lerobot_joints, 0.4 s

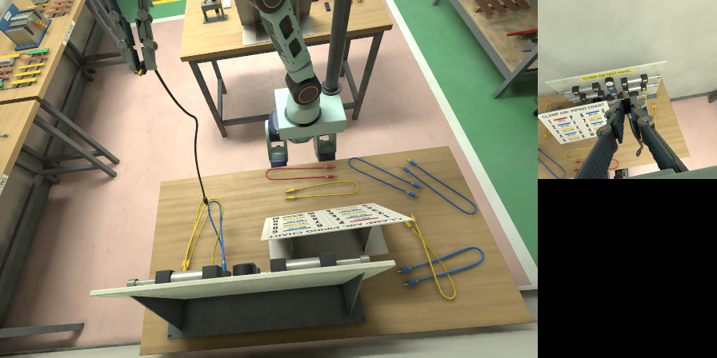R joints 78 12 18 34 33 106 -49, 347 -319 704, 68 -5 -74, 4 -99 10, 13. Torso joints 370. Base. Camera 737 -106 967, -46 -6 -89, 8 99 -11
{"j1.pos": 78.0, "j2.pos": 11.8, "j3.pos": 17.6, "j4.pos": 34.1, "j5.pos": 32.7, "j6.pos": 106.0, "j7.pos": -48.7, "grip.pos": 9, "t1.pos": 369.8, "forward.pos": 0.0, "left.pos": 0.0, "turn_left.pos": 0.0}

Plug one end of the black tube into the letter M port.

{"j1.pos": 77.9, "j2.pos": 11.8, "j3.pos": 17.6, "j4.pos": 34.0, "j5.pos": 32.6, "j6.pos": 106.0, "j7.pos": -48.7, "grip.pos": 0, "t1.pos": 369.8, "forward.pos": 0.0, "left.pos": 0.0, "turn_left.pos": 0.0}
